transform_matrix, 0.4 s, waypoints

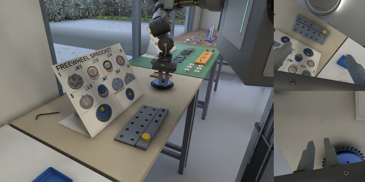R 330 -283 964, 0 0 -100, 95 -32 0, 20. L 317 16 1345, 0 0 -100, 0 100 0, 110. Base. Camera 296 588 1358, 17 -87 -45, -98 -19 0
right matrix: 0.315 0.949 0.002 0.330 0.949 -0.315 -0.002 -0.283 -0.002 0.003 -1.000 0.964; gripper: 0.020
left matrix: -1.000 -0.001 -0.001 0.317 -0.001 1.000 0.001 0.016 0.001 0.001 -1.000 1.345; gripper: 0.110
base: 0.000 0.000 0.000

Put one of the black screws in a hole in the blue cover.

right matrix: -0.024 1.000 0.000 0.315 1.000 0.024 0.001 -0.125 0.001 0.000 -1.000 0.939
left matrix: -1.000 -0.001 0.000 0.316 -0.001 1.000 0.000 0.016 0.000 0.000 -1.000 1.345
